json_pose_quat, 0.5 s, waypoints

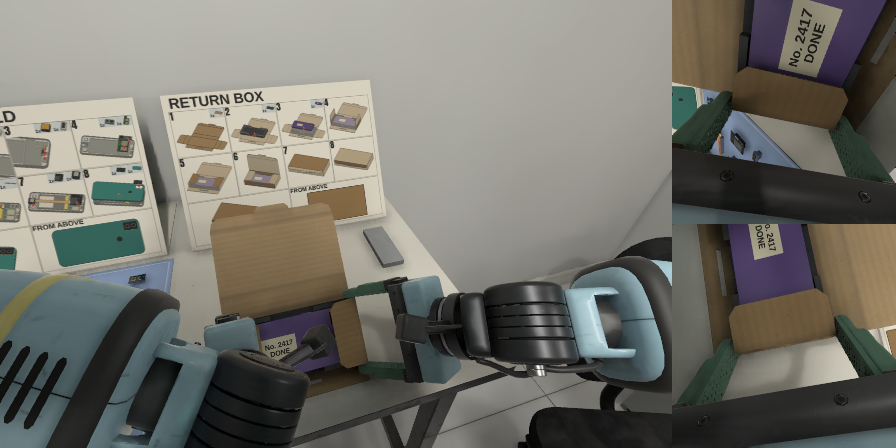R 475 -124 56, 55 59 -59, 72 2 69, 91. L 473 51 54, 67 19 -72, -73 -2 -68, 91. Base. Camera 222 -22 444, 77 -20 -61, -25 -97 0
{"right": {"position": [0.475, -0.124, 0.056], "rotation": [0.045, 0.536, 0.714, 0.449], "gripper": 0.091}, "left": {"position": [0.473, 0.051, 0.054], "rotation": [0.319, -0.686, 0.624, -0.198], "gripper": 0.091}, "base": [0.000, 0.000, 0.000]}

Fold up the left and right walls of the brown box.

{"right": {"position": [0.474, -0.123, 0.056], "rotation": [0.045, 0.532, 0.714, 0.453], "gripper": 0.088}, "left": {"position": [0.472, 0.049, 0.054], "rotation": [0.323, -0.682, 0.624, -0.205], "gripper": 0.089}}
